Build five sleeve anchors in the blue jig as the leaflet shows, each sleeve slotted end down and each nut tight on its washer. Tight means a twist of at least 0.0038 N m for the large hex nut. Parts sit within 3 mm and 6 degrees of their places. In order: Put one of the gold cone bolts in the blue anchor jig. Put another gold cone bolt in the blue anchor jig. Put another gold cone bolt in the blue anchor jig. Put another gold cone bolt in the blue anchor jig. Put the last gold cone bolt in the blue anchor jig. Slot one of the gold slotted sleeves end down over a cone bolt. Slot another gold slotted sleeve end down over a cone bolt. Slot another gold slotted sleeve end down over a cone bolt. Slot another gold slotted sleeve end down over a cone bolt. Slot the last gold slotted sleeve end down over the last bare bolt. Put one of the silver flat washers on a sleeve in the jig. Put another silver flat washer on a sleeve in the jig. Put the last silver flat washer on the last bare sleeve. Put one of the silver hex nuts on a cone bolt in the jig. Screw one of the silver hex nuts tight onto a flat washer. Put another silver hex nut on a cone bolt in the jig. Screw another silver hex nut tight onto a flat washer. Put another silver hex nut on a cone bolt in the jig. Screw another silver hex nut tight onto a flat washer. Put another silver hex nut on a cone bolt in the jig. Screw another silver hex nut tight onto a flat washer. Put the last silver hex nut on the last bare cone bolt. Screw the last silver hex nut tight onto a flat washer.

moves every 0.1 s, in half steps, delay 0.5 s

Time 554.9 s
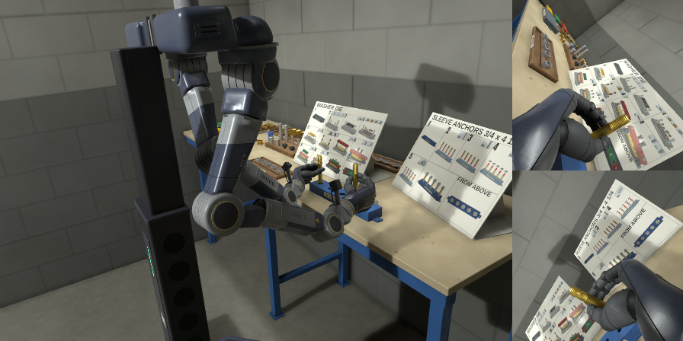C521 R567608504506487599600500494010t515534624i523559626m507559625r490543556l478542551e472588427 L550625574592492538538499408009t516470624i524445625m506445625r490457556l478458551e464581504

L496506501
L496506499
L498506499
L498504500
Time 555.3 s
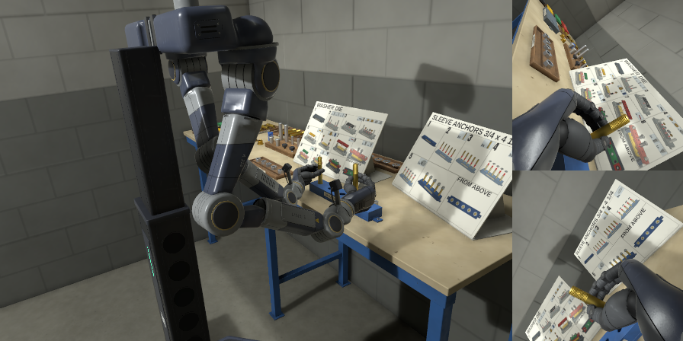C521 R567608504506487599600500494010t515534624i523559626m507559625r490543556l478542551e472588427 L550626574592492538539499408009t516470624i524445625m506445625r490457556l478458551e464582505

hold
L498500500
L498500500
hold
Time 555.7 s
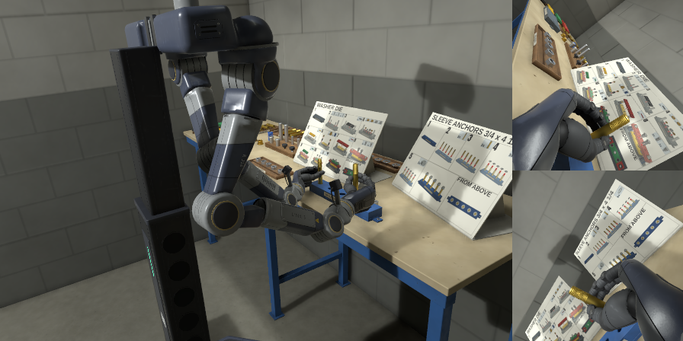C521 R567608504506487599600500494010t515534624i523559626m507559625r490543556l478542551e472588427 L550628574592492538538499408009t516470624i524445625m506445625r490457556l478458551e465582506

hold
hold
hold
Lt502492498i499504499m500503499
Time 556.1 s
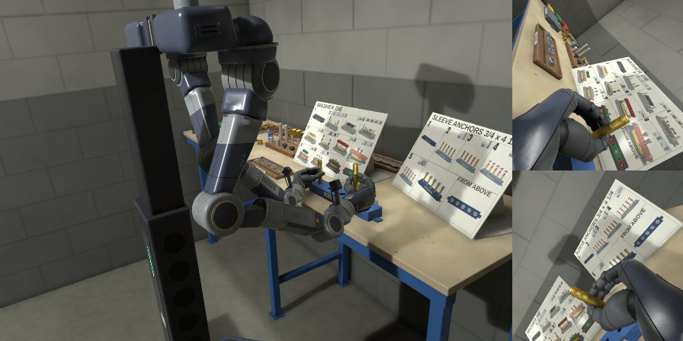C521 R567608504506487599600500494010t515534624i523559626m507559625r490543556l478542551e472588427 L550629574592492538538499408009t516470624i524445625m507445625r490457556l478458551e465583507

Lt501500500i500501500m500501500
R499498502502502500500 Lt500501500i500499500m500499500
R499500504502504500500 Lt500502500i500497500m500497500
R501502506500508500500 L496496501t500499500i500499500m500499500
R507502511498514500500 Lt500504500i500492500m500491500r500501502l500501501
R510504516500522500500 L493498497t500507500i500490500m500489500r500502504l500502504
R511506522500526500500 L486496495t500511500i500486500m500486500l500501503
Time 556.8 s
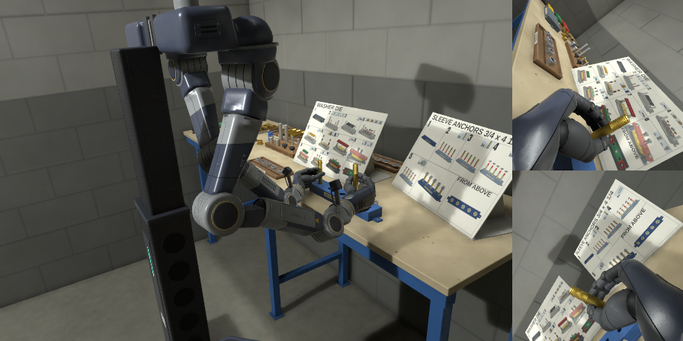C521 R567608504506487599600500494010t515534624i523559626m507559625r490543556l478542551e472588427 L550629574592492538538499408011t515471624i524445625m507445625r490457556l478458551e465583507

R514508523500530500500 L478496493t500506500i500490500r500503504l501502503
R514508525500532500500 L471494490t500501500r500502503l501502503
R514508525500532502500 L467490489r500501503
R514506525499530502500 L463486490
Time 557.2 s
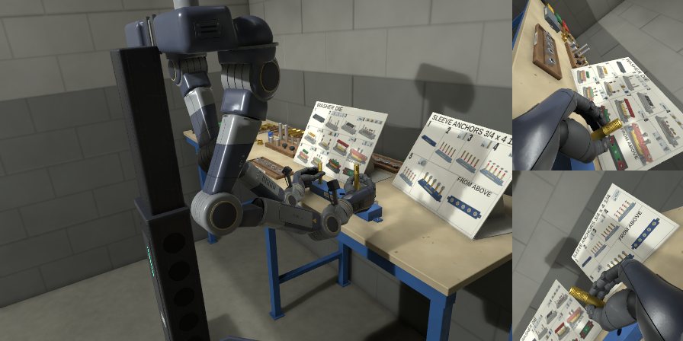C521 R568609505512486598599500488010t515534624i523559626m507559625r490543556l478542551e471589430 L550629574592492538538499408015t515472625i524442625m507441625r490457557l478459552e465583507

R514506525498530500500 L461480493t500498500i500501500m500501500r500499503l500499503
R514508525500530500500 L461474499r500499503
R510506518500522500500 L470476505r500500502l500499501
R504502507498510500500 L486488503r500500501l500500501e500488484
